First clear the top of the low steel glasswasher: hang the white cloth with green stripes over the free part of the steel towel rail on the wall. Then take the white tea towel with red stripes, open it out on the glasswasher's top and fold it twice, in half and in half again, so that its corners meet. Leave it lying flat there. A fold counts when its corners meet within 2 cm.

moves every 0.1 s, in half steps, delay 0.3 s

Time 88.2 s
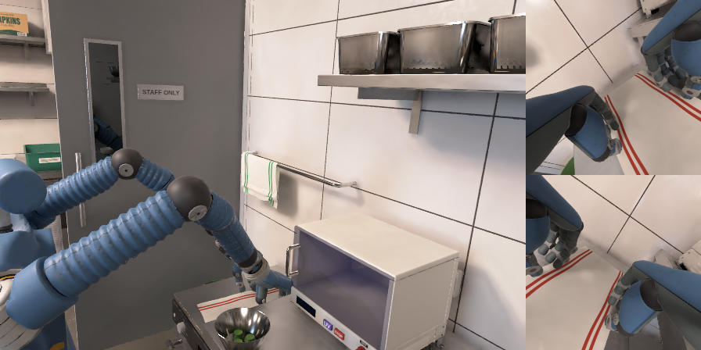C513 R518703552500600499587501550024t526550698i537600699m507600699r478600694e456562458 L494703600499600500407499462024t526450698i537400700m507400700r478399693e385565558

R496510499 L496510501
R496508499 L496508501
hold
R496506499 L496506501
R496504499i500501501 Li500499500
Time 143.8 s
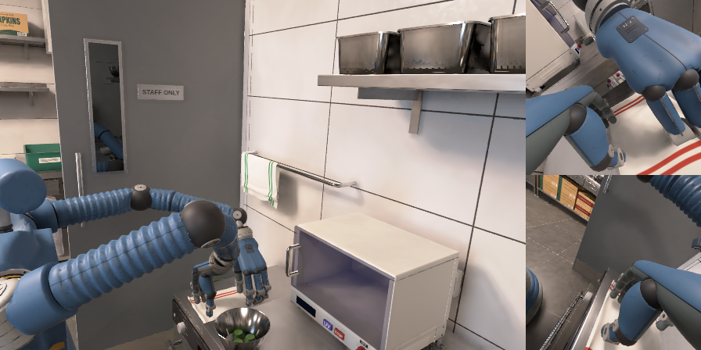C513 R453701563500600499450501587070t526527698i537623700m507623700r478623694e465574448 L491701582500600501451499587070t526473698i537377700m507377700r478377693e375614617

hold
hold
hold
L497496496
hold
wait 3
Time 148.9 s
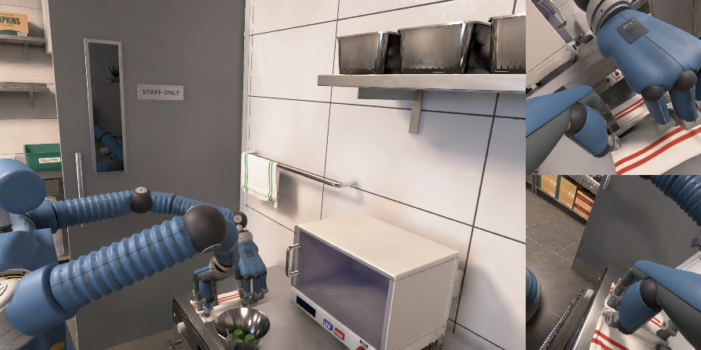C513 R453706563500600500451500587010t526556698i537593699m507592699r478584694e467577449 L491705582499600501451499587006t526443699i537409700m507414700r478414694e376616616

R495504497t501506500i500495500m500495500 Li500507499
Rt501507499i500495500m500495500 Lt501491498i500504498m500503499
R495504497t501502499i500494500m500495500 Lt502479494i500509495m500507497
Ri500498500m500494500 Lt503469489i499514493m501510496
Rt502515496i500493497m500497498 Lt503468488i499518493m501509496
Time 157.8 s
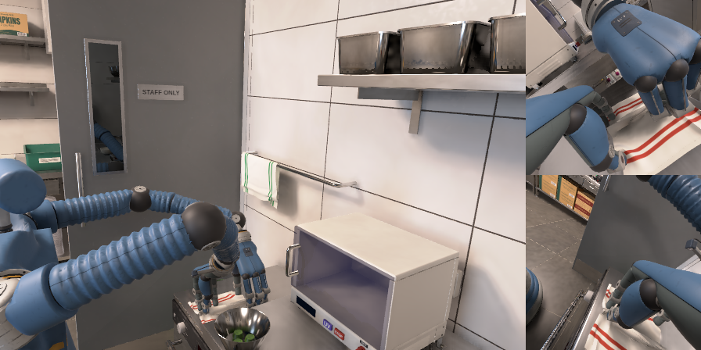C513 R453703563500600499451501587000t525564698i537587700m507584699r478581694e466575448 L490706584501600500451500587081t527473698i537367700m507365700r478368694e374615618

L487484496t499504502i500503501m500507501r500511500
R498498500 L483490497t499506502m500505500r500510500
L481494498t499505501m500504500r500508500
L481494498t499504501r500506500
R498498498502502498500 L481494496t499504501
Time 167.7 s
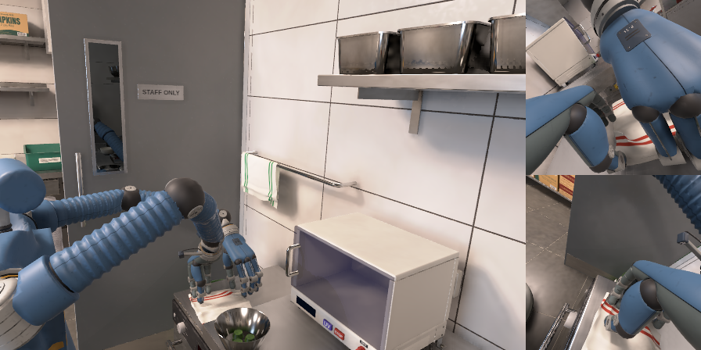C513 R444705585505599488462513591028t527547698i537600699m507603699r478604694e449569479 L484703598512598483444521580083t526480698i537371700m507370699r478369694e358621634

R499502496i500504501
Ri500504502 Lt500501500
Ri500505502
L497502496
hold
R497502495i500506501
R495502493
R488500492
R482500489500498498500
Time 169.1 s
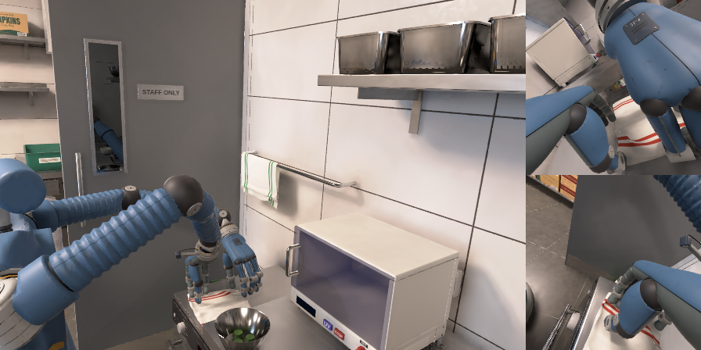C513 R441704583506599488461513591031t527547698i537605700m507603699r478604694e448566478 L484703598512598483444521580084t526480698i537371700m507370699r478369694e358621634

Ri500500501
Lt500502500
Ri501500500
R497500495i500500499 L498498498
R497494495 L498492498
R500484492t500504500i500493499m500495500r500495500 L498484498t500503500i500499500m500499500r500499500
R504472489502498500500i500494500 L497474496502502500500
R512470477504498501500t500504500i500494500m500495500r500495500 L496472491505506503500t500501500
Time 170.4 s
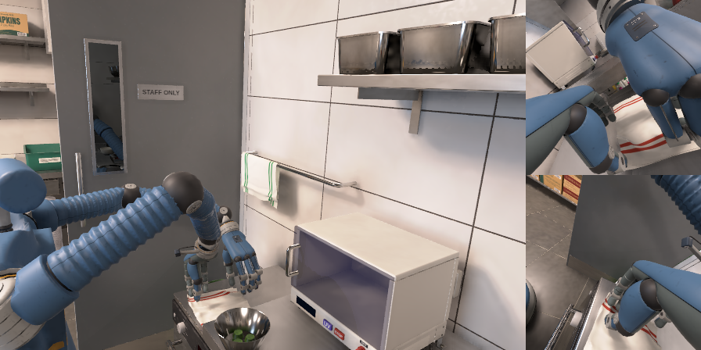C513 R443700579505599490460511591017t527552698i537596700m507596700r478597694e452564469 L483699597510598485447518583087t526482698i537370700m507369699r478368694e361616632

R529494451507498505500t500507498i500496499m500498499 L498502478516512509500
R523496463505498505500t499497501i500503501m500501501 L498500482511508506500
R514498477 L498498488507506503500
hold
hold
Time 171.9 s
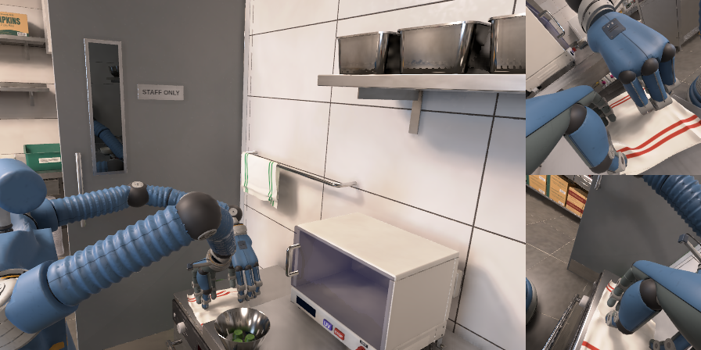C513 R452699565500600499456501590013t526555698i537594700m507595700r478596694e463570450 L483702591499600500457499590086t527482698i537370700m507369699r478368694e371612622

L496504499
hold
hold
L498502498i500499500
hold
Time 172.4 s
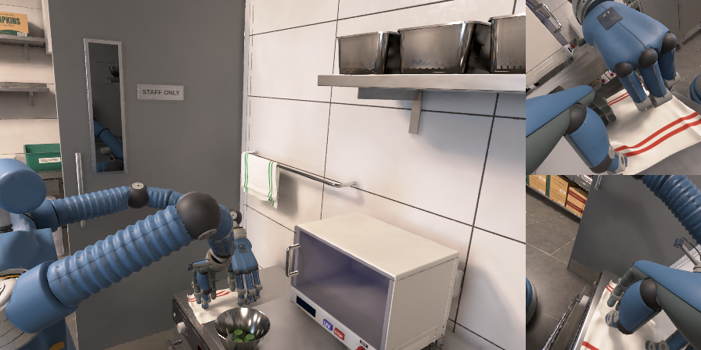C513 R451699565500600499456501590013t526555698i537594700m507595700r478596694e463570450 L483705592500600501456499590086t527482698i537370700m507369699r478368694e370613623

L496502501t500509500i500490500m500490500r500492500
L495502503t500513500i500485500m500485500r500489500
L493502504t500514500i500485500m500485501
L493502504t500506500i500491500m500490501
L493502504t500499500
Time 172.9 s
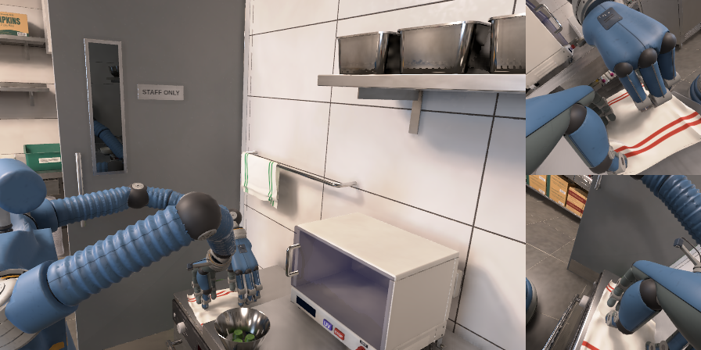C513 R452699565500600499456501590013t526555698i537594700m507595700r478596694e463570450 L483706592500600501456499590102t526489698i537361700m507361699r478361694e370613623

L493502505t500493500i500502500m500501500r500503500
L493502505t501484501i500510501m500506500
L493502505t501476500i500516501m500510500
Lt501478499i500515500m500510500r500502500
L495502503t500488498m500509499r500506500
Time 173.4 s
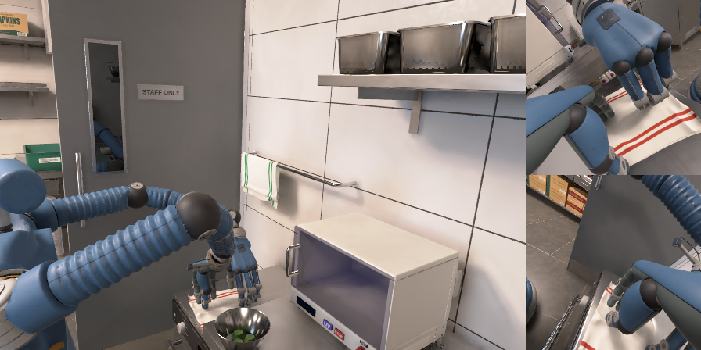C513 R452699565500600499456501590013t526555698i537594700m507595700r478596694e463570450 L482706593500600500456500590100t527484699i537358700m507356699r478360694e369613624

Li500508499m500509499r500511500
Lt499501500i500506500m500508500r500512500
Lt499502501m500506501r500510500
Lt500503501i500503500m500504501r500507500
Lt500502500m500503500r500505500
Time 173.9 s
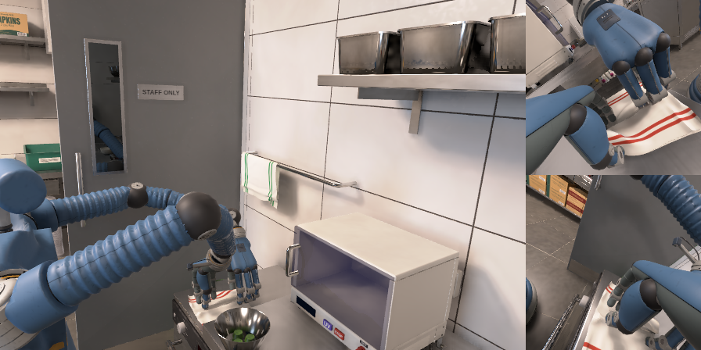C513 R452699565500600499456501590013t526555698i537594700m507595700r478596694e463570450 L482706594500600500456500590070t527467697i537372700m507371699r478371694e369613624

Li500503500m500503500r500504500
Lt500501500i500502500
hold
Lr500501500
R501494496500502500500 L496496501t500491499i500506499m500503499
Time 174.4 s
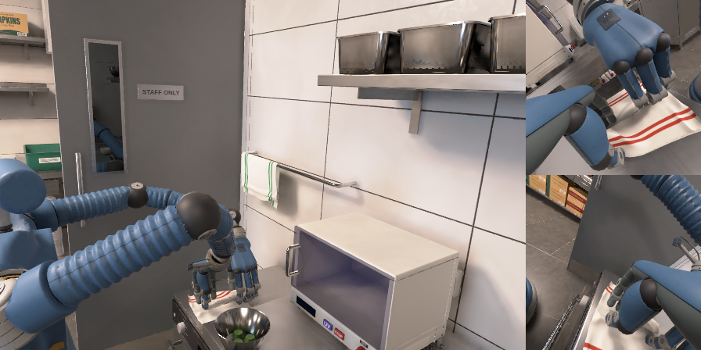C513 R451699565500600499456501590013t526555698i537594700m507595700r478596694e463570450 L482705594500600500456500590069t527471698i537375700m507376699r478380694e369613624

R506490489500504498500 L496490501t501480497i500512499m500506499
R514482479498508498500 L496474501t502470494i500518498m500509498r500501500
R522476469496514499500 L496458499t502475495i500515498m500510499r500504500
R530474466496516499500 L496448499t501483496i500513498m500510499r500507500
R533476469495516497500 L496452499t500490498i500509499m500509500r500509500
R532484477495512497500 L494466501502500502500t498520506i500492503m500497502r500503500
R524490489496508499500 L495480503t498515507i500498503m500502502r500507500
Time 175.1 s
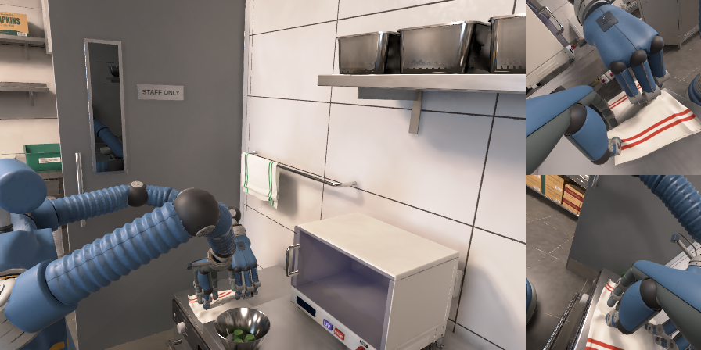C513 R455696562501600497462503593013t526555698i537594700m507595700r478596694e461564446 L482701594499600501456499590022t529440692i537395697m507387698r478383694e369610624

L495492503t498506505i500505502m500509501r500512500
Lt499499501i500511500r500512500
Lt500496500i500506500m500511500r500506500
R496496499500500498500 Lt500498500i500504500m500504500r500505500
Lt500499500i500501500m500499500
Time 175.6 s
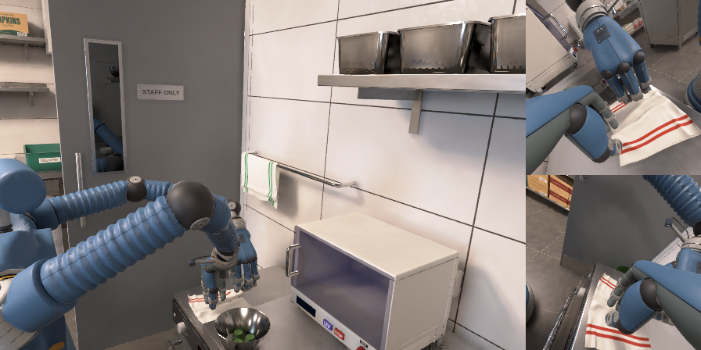C513 R461694558501600495469505595013t526555698i537594700m507595700r478596694e459562445 L481696595499600502456497590023t526448698i537400700m507397699r478398694e368607624

Lt501488497i500508498m500502499
Lt500499500i500501500m500502500
R502498500 L496496499t500496499i500503499m500502500
R512498500500504500500 L492496502t499505502i500497501m500501501
R529498500498506500500 L487496509502500502500
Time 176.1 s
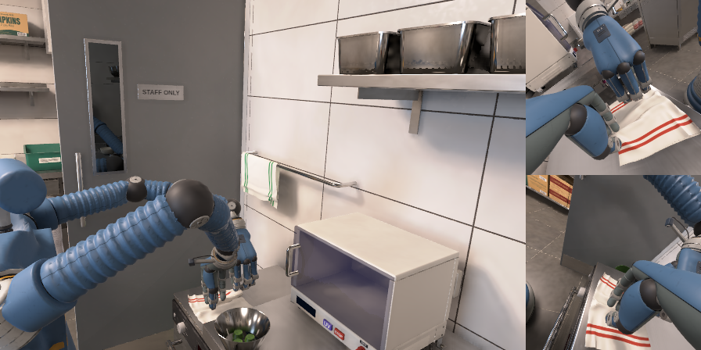C513 R460694558502600495469505595013t526555698i537594700m507595700r478596694e459561445 L481696595499600502456498590009t527440697i537408699m507404699r478404694e368607624

R549498502498510498500 L481496516504500501500
R564500504496514499500 L475496519507500503500t500501500
R574500504496518499500 L472496522507500503500
R578498505496518499500 L472496522507502503500
R580498504495518497500 L472496524507502503500
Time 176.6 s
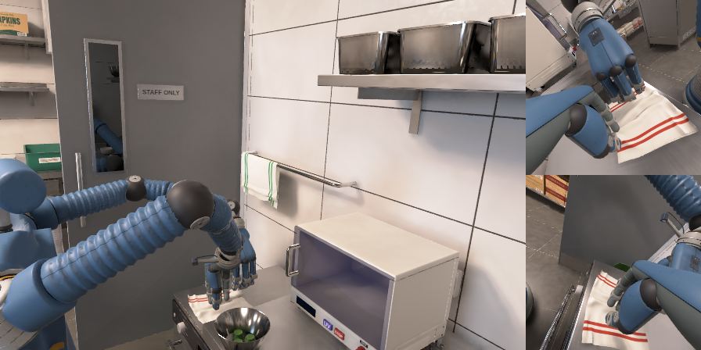C513 R467694558502600494473507596013t526555698i537594700m507595700r478596694e459562446 L479696597498600504456496590013t526445698i537406700m507405700r478405694e366605626

R578502505495516497500 L472498524505500505500
R574506504495516497500 L474500522505500505500
R566512505497512496500 L479504518505500503500
R552520506499508496500 L484512511
R538526505 L489516506502500502500
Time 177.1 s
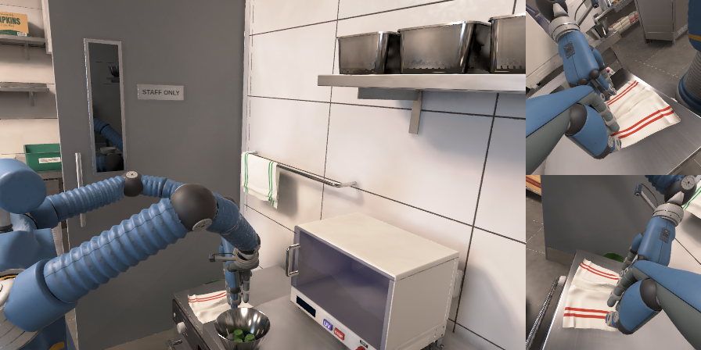C513 R485695559500599489486511598013t526555698i537594700m507595700r478596694e460566450 L473696602496600509457490590013t526445698i537406700m507405700r478405694e362602628

R523524504501502496500 L494516501
R513516502 L496508499
hold
hold
L498496498
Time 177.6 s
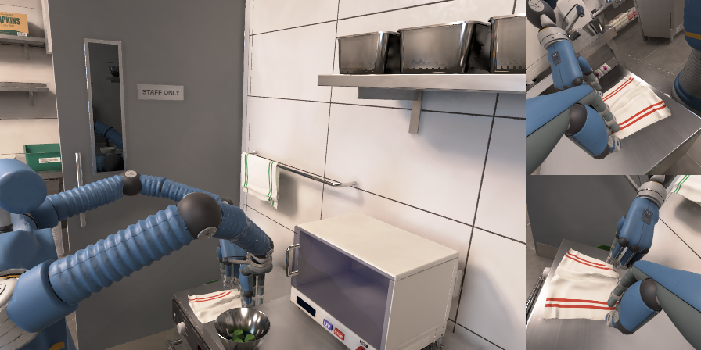C513 R495700560500599488491512599013t526555698i537594700m507595700r478596694e463572454 L471699605495599511457488589013t526445698i537406700m507405700r478405694e361602629

hold
hold
hold
R498498498 L498498498
R498502498 L498504498
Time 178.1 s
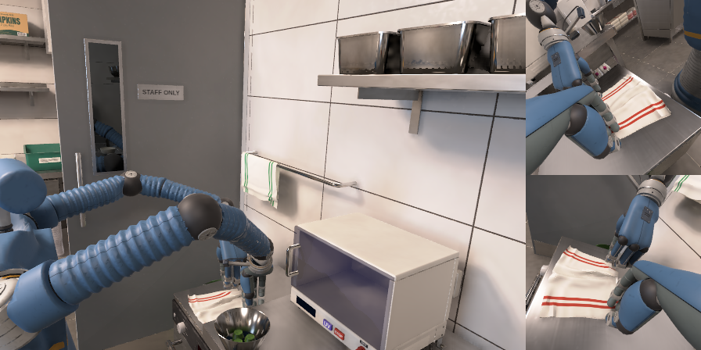C513 R496701560501599488492512599013t526555698i537594700m507595700r478596694e463572454 L470700605495599511457488589013t526445698i537406700m507405700r478405694e362602629

R498510498 L498512498
R500518498 L498520500
R500524500 L500526500
R500522500 L500524500
R498518500 L498522498
R498512498 L498512498
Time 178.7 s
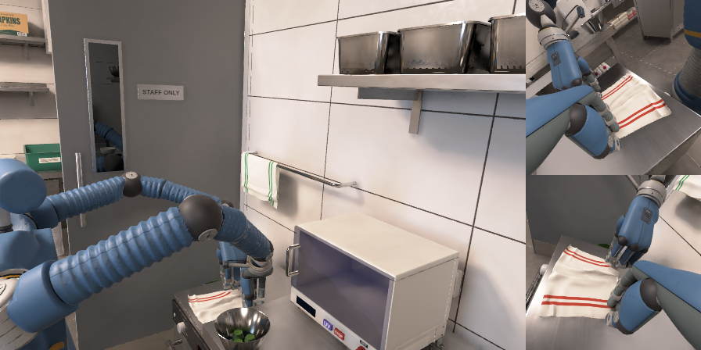C513 R496703560501599488492512599013t526555698i537594700m507595700r478596694e463574454 L470703605494599511457488589013t526445698i537406700m507405700r478405694e362604629

R497508496
R497504496i500503501 L496506503i501498501
Ri500504501m500502500 L496504503i501497501m500498500
Li501496501
Ri500504501m499502500 Li500496501
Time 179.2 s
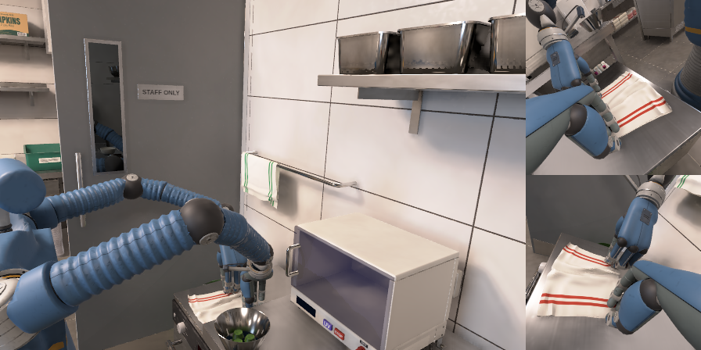C513 R496705561501599489492511599012t526555698i537592699m507593699r478596694e464575455 L471705604495599510457488589012t526445698i537408699m507407699r478405694e363606629

Ri500505501m499502501 Li500496501m499498501
Li500496501
Ri500505502 Li500495501
hold
Ri500505502m500501501 Lm500499501
Li500495502
Rm501501501 L494502501
L489502506502498500500
Ri500506502 L484502509502494500500
L478502513500492500500m501499500
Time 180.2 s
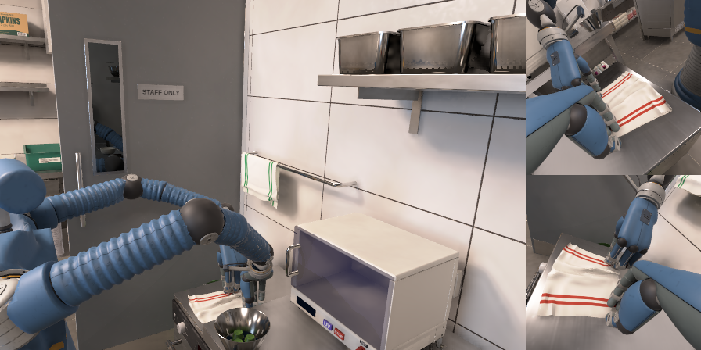C513 R496705561501599489492511599013t526555698i537594700m507595700r478596694e464575455 L471705605495599511457488589013t526445698i537406699m507405700r478405694e363605629

L474502515500490500500m501500500
L473502518500490502500i500499501
L473502518502490502500m500501499
R497506496 L474502515500492502500
Ri501506501 L478500514500492500500i501500500
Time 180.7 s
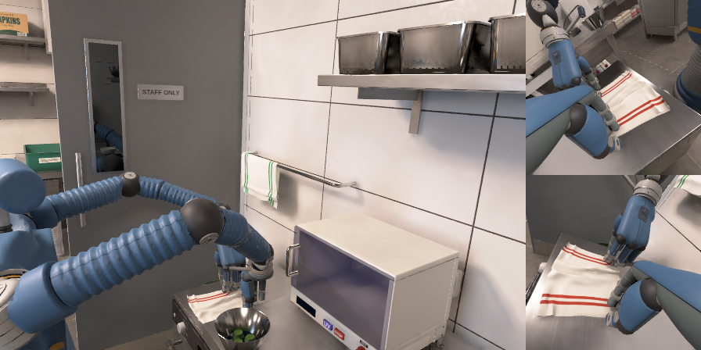C513 R496705561501599489492511599014t526555698i537594700m507595700r478596694e464575454 L468705607495599510452489587015t526445698i537403700m507404700r478405694e358603633

Rm499500500 L482502510500494500500i501500499
L487502507i500501499
hold
L496498501
Ri500505501
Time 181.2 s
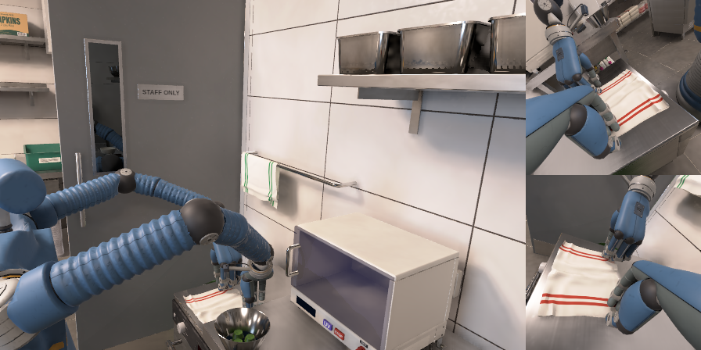C513 R496705561501599489492511599014t526555698i537595700m507595700r478596694e464575454 L463705610494599510447489584014t526445698i537404700m507405699r478405694e353601636

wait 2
Ri500504502 L496500503
Rm501501500 L497500507
L496500509
L496498509i500501500
Rm500499500
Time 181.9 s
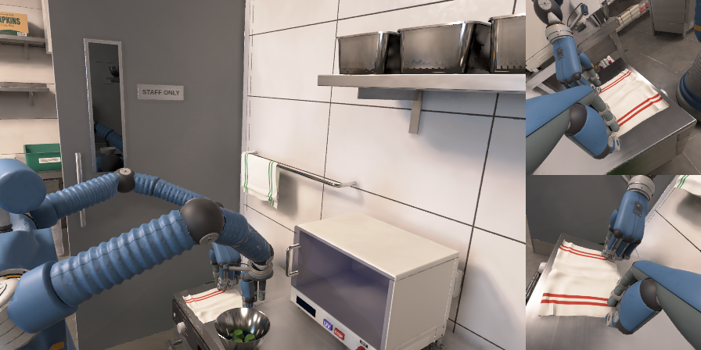C513 R496705561501599489492511599014t526555698i537595700m507595700r478596694e464575454 L463705611494599510447488584014t526445698i537405700m507405699r478405694e352601636

L498498502
hold
hold
Ri500504501
Li500499500
R497500496 L498492498
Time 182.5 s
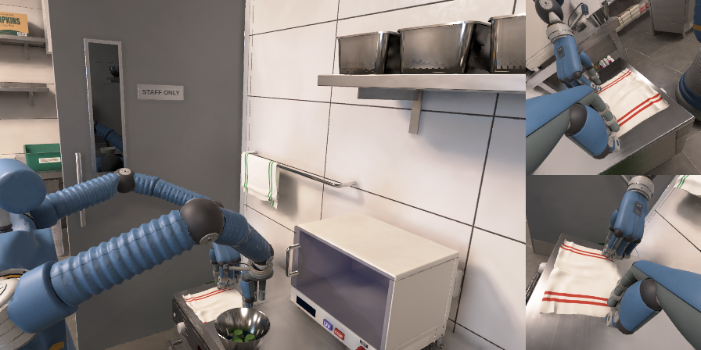C513 R496705561501599489492511599014t526555698i537595700m507595700r478596694e464575454 L463705612494599510447488584013t526445698i537406700m507405699r478405694e352601636

R497492496 L498484498
R491476494 L503470495
R482462489502500500500 L512456489500498498500
R463448479508498500500i500499499 L528448478498498498500
R446446466513496502500i500497499 L542446467495498497500
R432448456517494503500i500497499 L555450458493498495500
R426450454519494504500 L564450455491496494500
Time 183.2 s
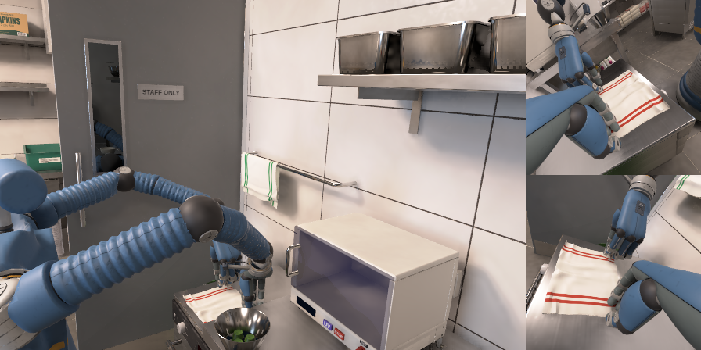C513 R494701560501599489492511599016t526555698i537599701m507595700r478596694e462570451 L464700612494599510446489583014t526445698i537405700m507405699r478405694e353598635

R424452454519494504500i500499500 L564452455491496494500
R426456458517494505500 L561456457493496493500
R440464465511494506500 L548464466495496495500
R456474476507494507500 L534474475497496495500
R475484489503496505500 L516486489i500501500
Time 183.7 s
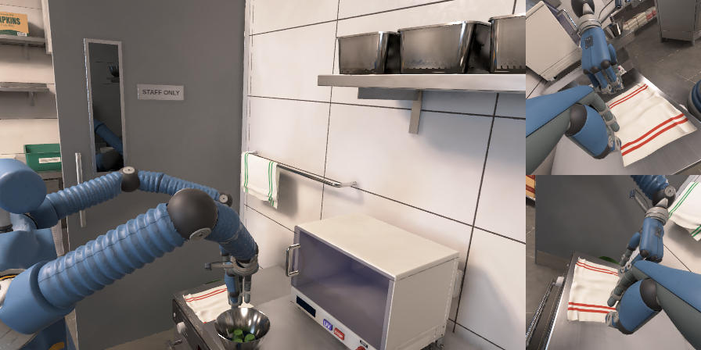C513 R477689550501600506488494599014t526555698i537595700m507594700r478596694e461562428 L479688601497600502444497583014t526445698i537405700m507405699r478405694e362598627

L505494497
hold
hold
hold
hold
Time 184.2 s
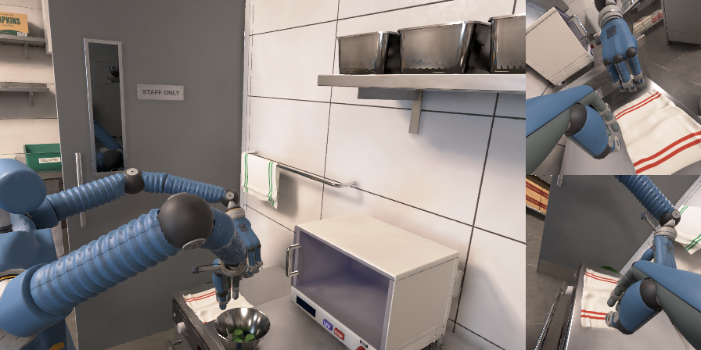C513 R471686548499600510486490598014t526555698i537595700m507594700r478596694e462562421 L484685598499600501443499582013t526445698i537406700m507405699r478405694e365598624

hold
hold
R496496503 L495496503
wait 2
L496498501
hold
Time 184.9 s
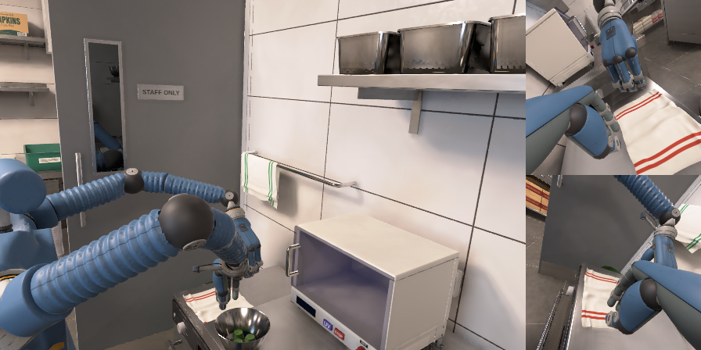C513 R471686548498600509485490598014t526555698i537595700m507594700r478596694e462563421 L484685598500600501443499582013t526445698i537406700m507405699r478405694e365598625

hold
R491500506500496498500 L497500496
R484502511498492498500 L496502493500502500500
R472506524498484498500 L497508486
R462508534496478499500 L496512482
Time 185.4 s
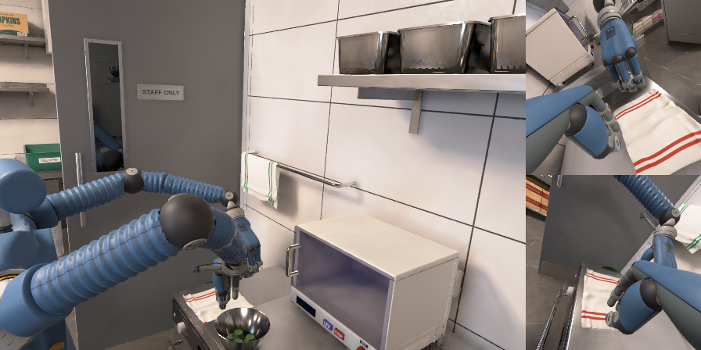C513 R471686548498600509485491598014t526555698i537595700m507594700r478596694e462563422 L484685598500600501443499582013t526445698i537406700m507405699r478405694e365598625

R450514545493472497500 L498516478e515528493
R443518552493468495500 L495518475500502500500e515528493
R438520555493466495500 L495520473
R439520553495466497500 L496522470
R446526547495470497500 L497528474498502498500
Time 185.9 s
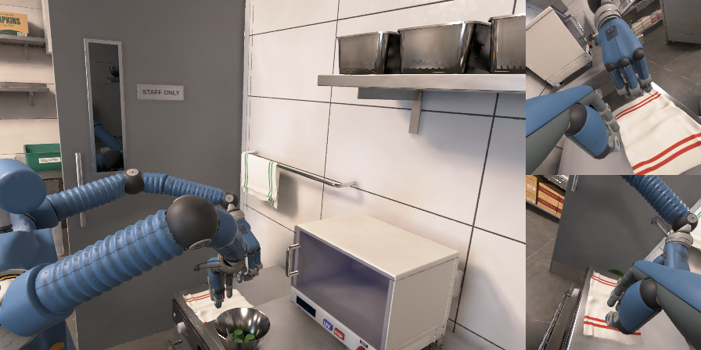C513 R464688554498600505470495595014t526555698i537595700m507594700r478596694e464566433 L484688595499600501443499582013t526445698i537406700m507405699r478405694e365600625

R455532540498476498500 L497534476
R469536527500484498500 L497538484
R479536516500490500500 L498536490
R491530506 L497530495
R494522501 L497522496
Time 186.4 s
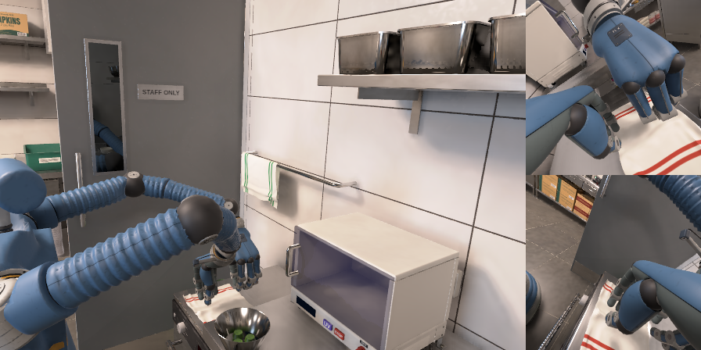C513 R452696566501600499446501584014t526555698i537595700m507594700r478596694e464573449 L484696589500600500445500583013t526445698i537406700m507405699r478405694e367603625

R498510498502500500500
hold
hold
hold
hold
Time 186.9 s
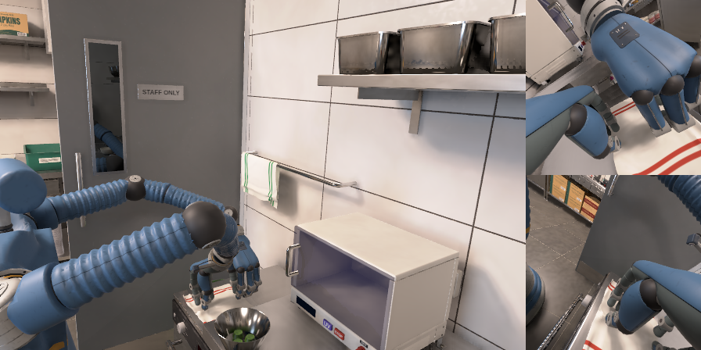C513 R450701567501600499445501583014t526555698i537595700m507594700r478596694e465576452 L484701588500600500445500583013t526445698i537406700m507405699r478405694e367606625

hold
hold
R500498498 L500498498
hold
hold
L498496498
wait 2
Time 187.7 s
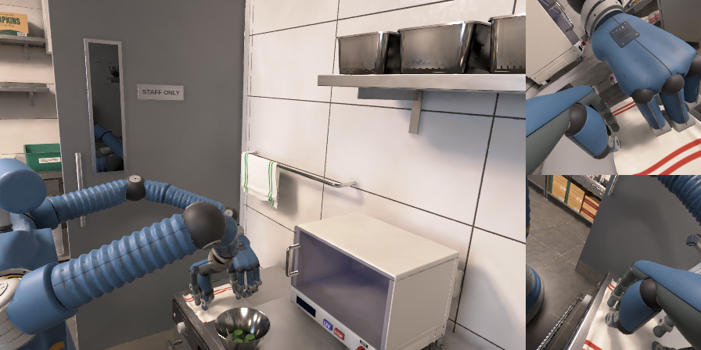C513 R451701567501600499445501583014t526555698i537595700m507594700r478596694e466576452 L484701588500600500445500583013t526445698i537406700m507405699r478405694e367606624

R498502498 L498502498
R498512498 L498512498502500500500
R498522498 L498522498
R498526498 L496526499
R498522498 L496522499
R500514498 L496514499
R499510496 L496510501i500499500
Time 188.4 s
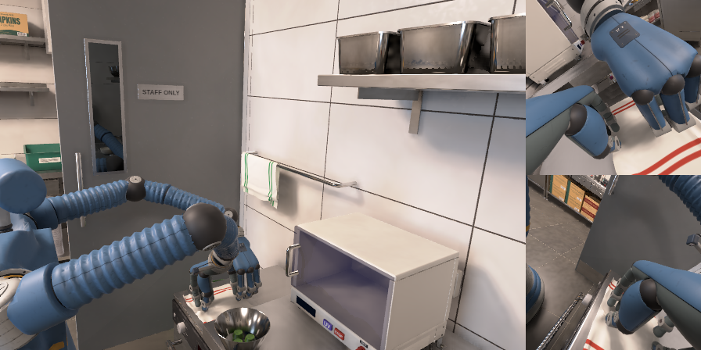C513 R451704567501600499445501583014t526555698i537595700m507594700r478596694e466578453 L484704588500600501445499583013t526445698i537406700m507405699r478405694e368607624

R500508498m500501500 L498508500m500500501
R500504498
Rt501500500 L498506500t501501500
Rm499501500
L496506499i500498501m499499501
